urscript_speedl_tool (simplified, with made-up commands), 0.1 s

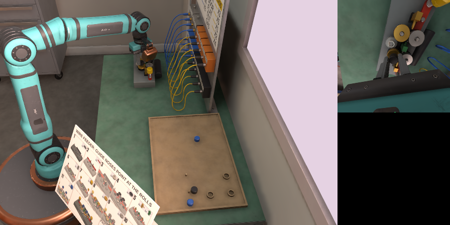R -126 919 1288, 0 100 0, 82 0 58, 25. Base. Camera 1018, 1 71 70, 100 -2 0

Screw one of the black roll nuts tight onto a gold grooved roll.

speedl(in_tool([-0.008, -0.001, 0.000, 0.00, 0.01, 1.88]), a=5)
rq_move(255)
set_base([0.000, 0.000, 0.00])
